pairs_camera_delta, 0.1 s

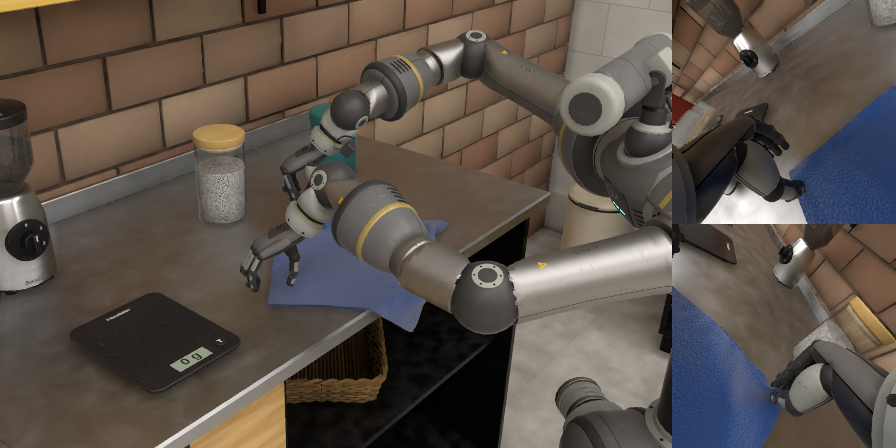R -72 -45 1514, -1 89 45, -100 2 -5, 0, tips 12 29 104, 18 39 105, 3 38 105, -10 38 102, -24 40 92. L -103 92 1290, -1 89 45, 100 0 2, 42, tips 13 -12 105, 18 -66 105, 3 -67 105, -11 -67 102, -23 -69 92. Camera 1093, 1 -89 -45

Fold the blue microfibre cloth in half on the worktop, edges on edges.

R: position x=+0 y=+0 z=+0 grip=+1 thumb thumb_x=+5 thumb_y=+33 thumb_z=-18 index index_x=-4 index_y=-19 index_z=-11 middle middle_x=+1 middle_y=-10 middle_z=-6 ring ring_x=+0 ring_y=+0 ring_z=+0 little little_x=+0 little_y=+0 little_z=+0 | L: position x=+0 y=+4 z=+2 rotation rx=+0.0 ry=-0.4 rz=-0.2 grip=-4 thumb thumb_x=+0 thumb_y=-3 thumb_z=+0 index index_x=+0 index_y=+3 index_z=+0 middle middle_x=+0 middle_y=+3 middle_z=+0 ring ring_x=+0 ring_y=+4 ring_z=+0 little little_x=+0 little_y=+4 little_z=+0
